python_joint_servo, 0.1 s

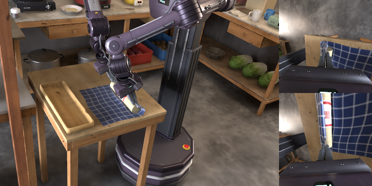R joints 83 24 -110 84 -70 20 80, 406 -81 62, -38 14 -91, 86 -32 -41, 2. L joints 89 1 -128 57 -77 33 32, 477 107 63, -38 14 -91, 86 -31 -41, 2. Torso joints 765. Camera 1340 706 774, -70 -47 -54, -61 78 12
right.servo_j([1.453, 0.415, -1.927, 1.469, -1.227, 0.342, 1.403])
right.gripper.move(0.002)
left.servo_j([1.549, 0.025, -2.238, 0.989, -1.350, 0.574, 0.560])
left.gripper.move(0.002)
torso.move(0.765)

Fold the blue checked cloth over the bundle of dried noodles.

right.servo_j([1.458, 0.406, -1.929, 1.431, -1.243, 0.388, 1.371])
right.gripper.move(0.003)
left.servo_j([1.561, -0.041, -2.326, 0.920, -1.343, 0.684, 0.537])
left.gripper.move(0.003)
torso.move(0.759)
